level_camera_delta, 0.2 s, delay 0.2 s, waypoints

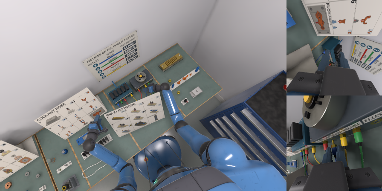R -39 1108 438, -72 67 19, 66 59 46, 16. L -375 968 163, -5 57 82, -8 -82 57, 27. Base. Camera 1157, -4 94 33, 100 5 0

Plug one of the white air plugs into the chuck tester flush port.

R494500508499499500484 L499500500 B501500500
